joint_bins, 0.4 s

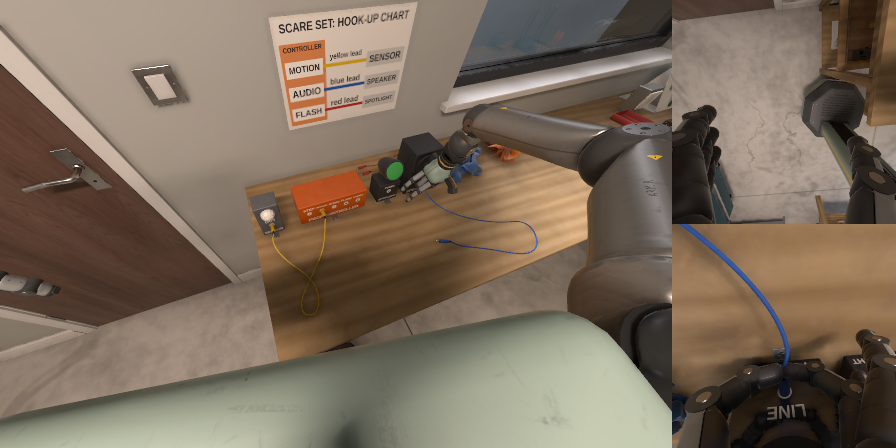R joints 88 51 -109 66 -58 9 7, 646 -436 49, 19 9 -98, -20 98 5, 0, tips 0 -10 130, 23 78 145, 0 6 132, -23 78 145. L joints 24 130 -14 129 -76 36 -150, 307 467 337, 0 0 -100, 0 -100 0, 126, tips 0 76 145, 23 -74 147, 0 -74 147, -23 -74 147. Torso joints 747. Base. Head -10 55. Camera 126 -13 663, 56 -10 -82, -17 -99 0

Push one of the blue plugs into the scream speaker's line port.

128 126 128 126 128 129 128 42 128 102 141 128 144 118 128 163 149 128 145 117 127 128 129 128 128 128 128 255 128 128 128 128 128 128 128 128 128 128 128 128 128 128 128 128 128 128
